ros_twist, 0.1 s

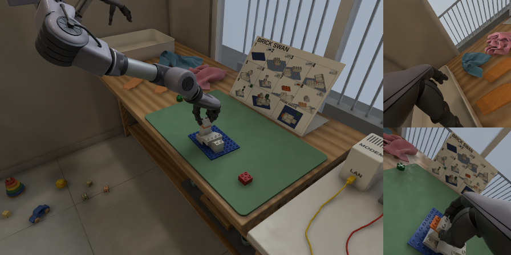R 359 -577 97, 2 1 -100, 100 -4 2, 25, tips 15 26 124, 22 66 125, 5 66 125, -12 43 56, -28 40 51. L 414 279 262, 0 0 -100, -100 0 0, 96, tips 15 12 123, 26 -105 124, 5 -106 125, -16 -106 122, -40 -102 103. Base. Camera -115 -1176 631, 46 66 -60, 82 -57 -1

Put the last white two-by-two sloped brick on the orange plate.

right_twist: {linear: {x: -0.004, y: 0.003, z: -0.013}, angular: {x: 0.00, y: 0.00, z: 0.00}}
right_gripper: {position: 0.010}
right_thumb: {thumb_x: 0.000, thumb_y: 0.000, thumb_z: 0.000}
right_index: {index_x: 0.000, index_y: 0.000, index_z: 0.000}
right_middle: {middle_x: 0.000, middle_y: 0.000, middle_z: 0.000}
right_ring: {ring_x: 0.000, ring_y: 0.000, ring_z: 0.000}
right_little: {little_x: 0.000, little_y: 0.000, little_z: 0.000}
left_twist: {linear: {x: 0.000, y: 0.000, z: 0.000}, angular: {x: 0.00, y: 0.00, z: 0.00}}
left_gripper: {position: 0.096}
left_thumb: {thumb_x: 0.000, thumb_y: 0.000, thumb_z: 0.000}
left_index: {index_x: 0.000, index_y: 0.000, index_z: 0.000}
left_middle: {middle_x: 0.000, middle_y: 0.000, middle_z: 0.000}
left_ring: {ring_x: 0.000, ring_y: 0.000, ring_z: 0.000}
left_little: {little_x: 0.000, little_y: 0.000, little_z: 0.000}
cmd_vel: {linear: {x: 0.000, y: 0.000}, angular: {z: 0.00}}
